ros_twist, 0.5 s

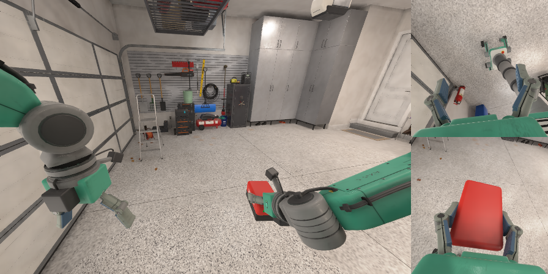R 494 -198 266, 81 1 -59, 1 -100 0, 77. L 337 227 352, 0 0 -100, 0 -100 0, 116. Base. Head 0 22. Camera 137 -1 632, 93 0 -38, 0 -100 0

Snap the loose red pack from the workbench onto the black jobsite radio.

right_twist: {linear: {x: 0.000, y: 0.000, z: 0.000}, angular: {x: 0.00, y: 0.00, z: 0.00}}
right_gripper: {position: 0.068}
left_twist: {linear: {x: 0.000, y: 0.000, z: 0.000}, angular: {x: 0.00, y: 0.00, z: 0.00}}
left_gripper: {position: 0.116}
cmd_vel: {linear: {x: 0.318, y: -0.009}, angular: {z: -0.021}}
head: {pan: 0.00, tilt: 0.00}
